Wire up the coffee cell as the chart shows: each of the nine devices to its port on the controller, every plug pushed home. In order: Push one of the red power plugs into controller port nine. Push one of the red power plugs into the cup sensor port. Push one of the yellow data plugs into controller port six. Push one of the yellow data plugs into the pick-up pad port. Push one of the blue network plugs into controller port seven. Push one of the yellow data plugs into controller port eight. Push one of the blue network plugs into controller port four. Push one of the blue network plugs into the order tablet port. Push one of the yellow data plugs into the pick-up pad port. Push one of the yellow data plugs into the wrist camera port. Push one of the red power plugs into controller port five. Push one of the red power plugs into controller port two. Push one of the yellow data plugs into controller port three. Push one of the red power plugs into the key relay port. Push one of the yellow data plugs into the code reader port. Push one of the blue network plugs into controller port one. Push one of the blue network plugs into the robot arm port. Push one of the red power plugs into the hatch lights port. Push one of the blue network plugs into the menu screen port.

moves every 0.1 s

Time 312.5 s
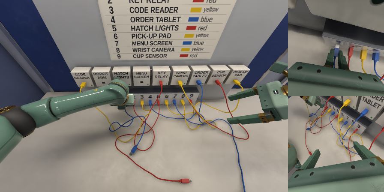C544 R578574311445577533551500586108e641548231 L477613350498587550600501502014e412566293 E497544

L500499501
hold
hold
hold
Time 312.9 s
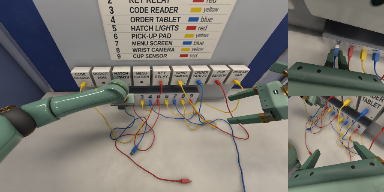C544 R578574311445577533551500586108e641548231 L477613350498587550600501502014e412566293 E497544

hold
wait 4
L500499501
L500499503
L500499504
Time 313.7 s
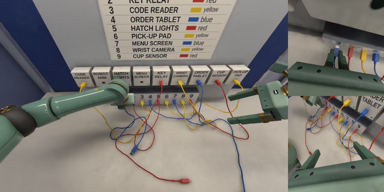C544 R578574311445577533551500586108e641548231 L477613351498587550600501502014e413566293 E497544

L500499504
L500499505
L500499505
L499499506
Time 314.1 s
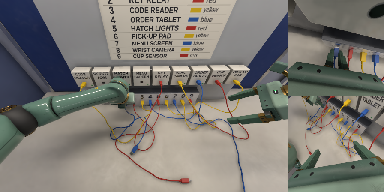C544 R578574311445577533551500586108e641548231 L477613352498587549600501502014e413566294 E497544

L499499507
hold
L500499505
hold
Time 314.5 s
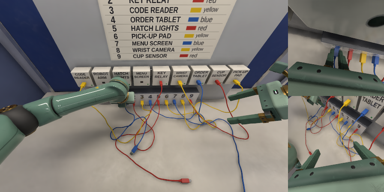C544 R578574311445577533551500586108e641548231 L477613353498587549600501502014e414566294 E497544

L500500504
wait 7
L500499502
L500499501
L500499499
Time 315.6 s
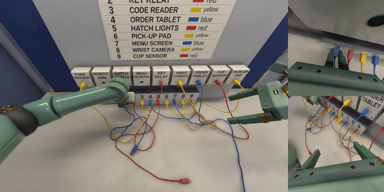C544 R578574311445577533551500586108e641548231 L477613353498587550600501502014e413566294 E497544

L500499498501500500500
hold
hold
L500499498500500500515
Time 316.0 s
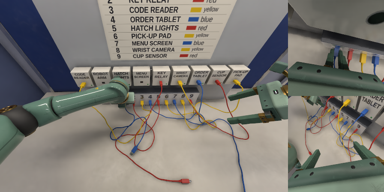C544 R578574311445577533551500586108e641548230 L477613353498586550600501503014e413566293 E497544

hold
hold
hold
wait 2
L500497498
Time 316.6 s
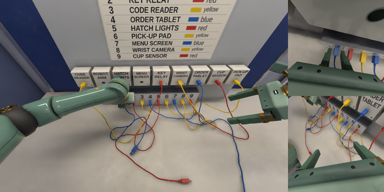C544 R578574311445577533551500586108e641548231 L477613352498586550600501503029e413566293 E497544

L500494497
L500490494
L500485492
L501481489500502500500
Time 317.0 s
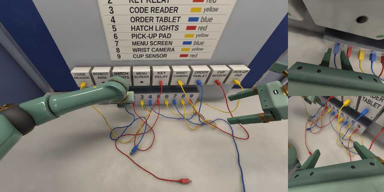C544 R578574311445577533551500586108e641548231 L477609350498586550600501502029e412564294 E497544

L503479487499504500500
L505479486499508500500
L507479485498511500500
L508480484497515501500
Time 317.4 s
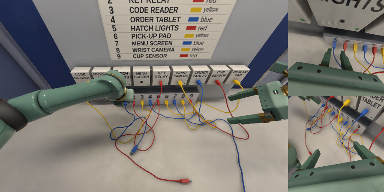C544 R578574311445577533551500586108e641548231 L479600344503587549600501492029e409560294 E497544

L510480483497518501500
L510480483497518500500
L510480483497518500503
L510482484497519500500
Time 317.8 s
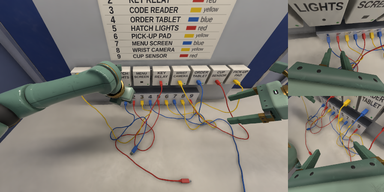C544 R578574311445577533551500586108e641548231 L483591337515589543594501466030e407556294 E497544

L510485484498519500500
L508490485498518500496
L506494486498518501500
L505497488497519501500
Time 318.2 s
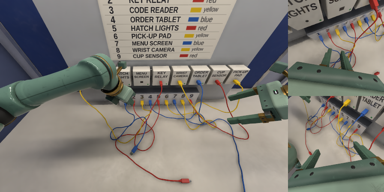C544 R578574311445577533551500586108e641548231 L487587331525590535581500441028e405554293 E497544

L505498488497519500500
L505499488498518500500
L505499488498519501500
L505499488498519501500
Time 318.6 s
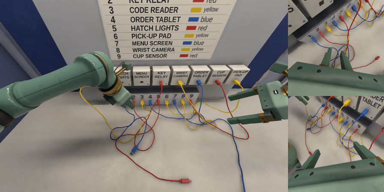C544 R578574311445577533551500586108e641548231 L489586326533592524561499421028e405556293 E497544

L505498488498519501500e503506501
L505498488498518501500
L504499488498519501500
L503499488499519501500
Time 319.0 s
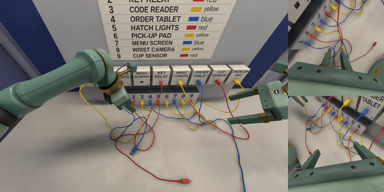C544 R578574311445577533551500586108e641548231 L491585321536592511537497407028e406557293 E497544

L503499488499519502500
L504499488499518502500
L504499488498518502500
L503499488498519502500
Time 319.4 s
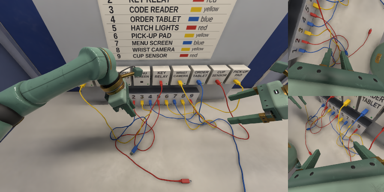C544 R578574311445577533551500586108e641548231 L493585316535594499510496401028e408557294 E497544

L503498488499519502500
L503498488499518502500
L502498489499517502500
L501499493500511501500
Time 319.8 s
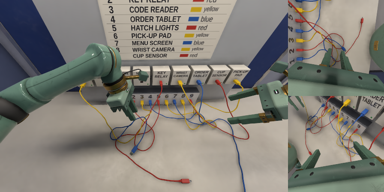C544 R578574311445577533551500586108e641548231 L494585311531594489483494402028e411555296 E497544

L501499497
hold
hold
L500501495499508500503
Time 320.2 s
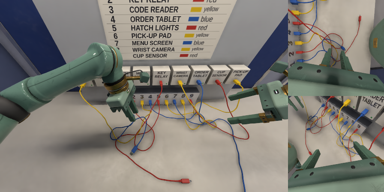C544 R578574311445577533551500586108e641548231 L494584310530594488479494402028e412555296 E497544

L500502490499516501500e507504502
L501502489499519502496
L502501490499519502500
L502502491499518502500
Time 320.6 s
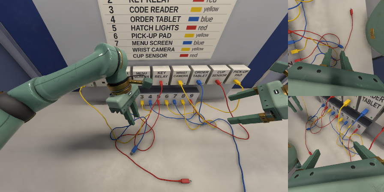C544 R578574311445577533551500586108e641548231 L494585306524595479455492411027e415556297 E497544

L502503492499519503500
L502503492499519503500
L502502492499519503500
L502503491499519503500
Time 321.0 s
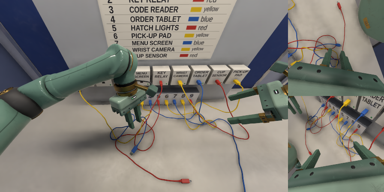C544 R578574311445577533551500586108e641548231 L495587303513595472433488427027e421554300 E497544

L502503492499518502500e514500503
L501503492500518502500
L501502493500519503500
L502502493500519503500e513490505
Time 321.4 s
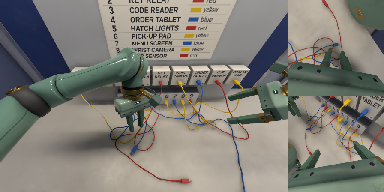C544 R578574311445577533551500586108e641548231 L496588300502595470415485449027e427553301 E497544

L502503493500519503500
L502503493501519503500e512489504
L502502493501518503500e512486503
L502502494501519502500e512486503
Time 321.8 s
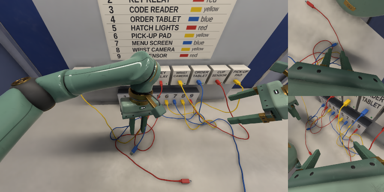C544 R578574311445577533551500586108e641548231 L497590297489595472405481474027e432548303 E497544

L502502494501519502500e512486502
L501503494501518503500
L501504495501518503500e513491502
L502508495501519503500
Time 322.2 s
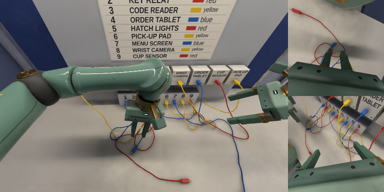C544 R578574311445577533551500586108e641548231 L497591295478595477403478501027e438544304 E497544

L501511497502519503500e513498501
L501515498502518503500e513499500
L500520498502518504500
L500522498502519504500
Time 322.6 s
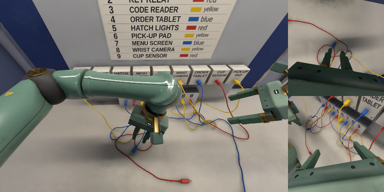C544 R578574311445577533551500586108e641548231 L498598294468594487408472527027e443544304 E497544

L500523498503519504500e512511499
L500521498503517503500e511506499
L500518498503514503500
L500513500502510502500
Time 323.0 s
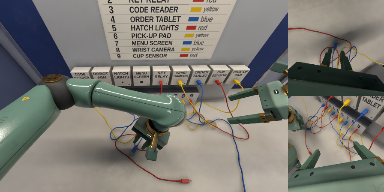C544 R578574311445577533551500586108e641548231 L498607293461592500419466548027e448548303 E497544

L501508500501506501500
L500503500501503500500
hold
hold
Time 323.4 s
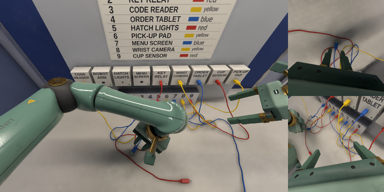C544 R578574311445577533551500586108e641548231 L498609294460592504422465552027e449550303 E497544

hold
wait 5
L499502499
L498505499
L496509500501499501500
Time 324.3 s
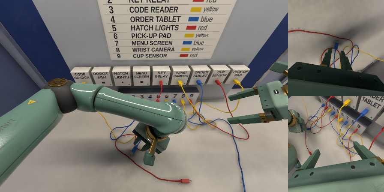C544 R578574311445577533551500586108e641548231 L498610293461592503422465552027e448551303 E497544

L495512500503499502500
L494515500
L493516500502500501500
L493515500502499501500
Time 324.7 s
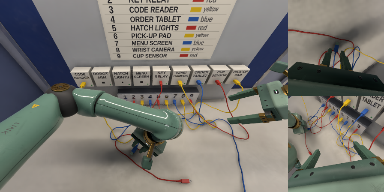C544 R578574311445577533551500586108e641548231 L495616294459591506422461550027e447555302 E497544

L494513500
L495510500
L496507500
L497505500
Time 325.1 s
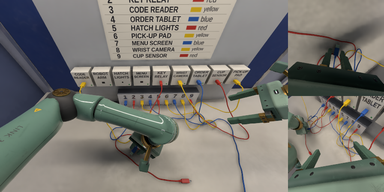C544 R578574311445577533551500586108e641548231 L493621294458590507422460549027e446558302 E497544

hold
L499501500
L500500500
hold
hold
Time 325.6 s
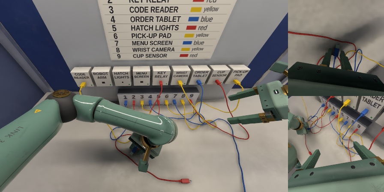C544 R578574311445577533551500586108e641548231 L493622294458591507422460549027e445559301 E497544

L500500500500500500473
hold
hold
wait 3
L500497499500500499500
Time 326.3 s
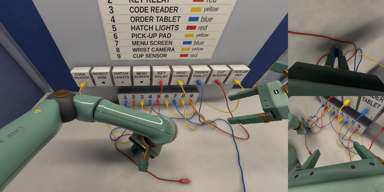C544 R578574311445577533551500586108e641548231 L493622294458590506422460549014e445559302 E497544

L500494499499500498500
L500489499497500497500
L501485500495499497500
L501482500494498496500e490494501
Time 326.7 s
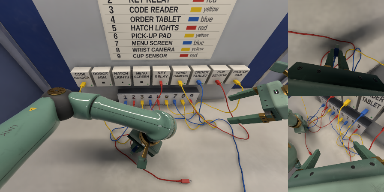C544 R578574311445577533551500586108e641548231 L493617294461592503421465550014e443557302 E497544

L501480500494496495500
L500481500494493494500
L499482500495489494500
L498484501496486495500
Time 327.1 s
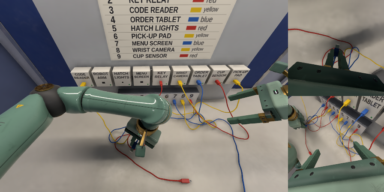C544 R578574311445577533551500586108e641548231 L493610294470595491413476544014e438554303 E497544

L498485502496483495500
L499485503496482494500
L498485503497481494500
L498486502497481494500
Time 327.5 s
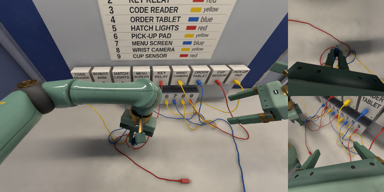C544 R578574311445577533551500586108e641548231 L492603295482596480403486521014e430551302 E497544

L499486502497481494500e482499497
L499485503498482494500
L499485503498482494500
L498486503499481495500
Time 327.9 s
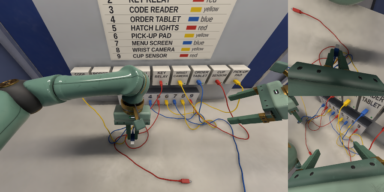C544 R578574311445577533551500586108e641548231 L492597296497596474400495494014e422549301 E497544

L498488503499481495500
L498490504499482496500
L497493504499482497500
L497494504498482498500
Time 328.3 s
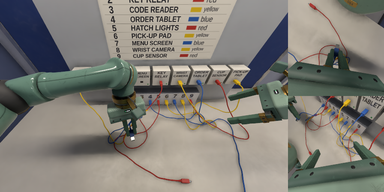C544 R578574311445577533551500586108e641548231 L491593298510596473406501467014e415548299 E497544

L497494503498482499500
L497494503498482499500
L497495504499482499500
L497495504499482499500
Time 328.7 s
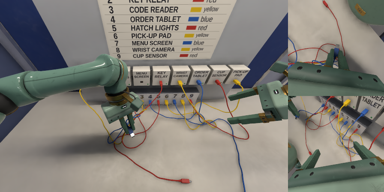C544 R578574311445577533551500586108e641548231 L490591300519595475418501443014e410547297 E497544

L497495504498482499500
L497495503498482499500e488501494
L496495503499482498500
L496495504499482498500
